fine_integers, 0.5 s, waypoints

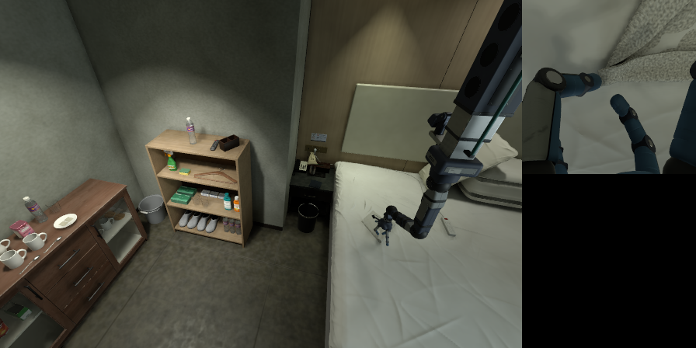R 202 52 74, 0 0 -100, 14 -99 0, 20, tips 0 -23 144, 113 0 130, 0 13 142, -112 0 131. Base. Camera -1120 769 1529, 79 13 -60, 16 -99 0
20182,5217,7409,31306,2258,-47,1992,0,-2253,14375,11326,25,13044,-2,1339,14199,-11219,-20,13122,0,0,0

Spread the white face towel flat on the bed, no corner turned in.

19774,5510,2663,30684,6805,11,3658,0,-2586,14597,11521,25,12838,-2,2667,14601,-11432,-20,12932,1,0,0
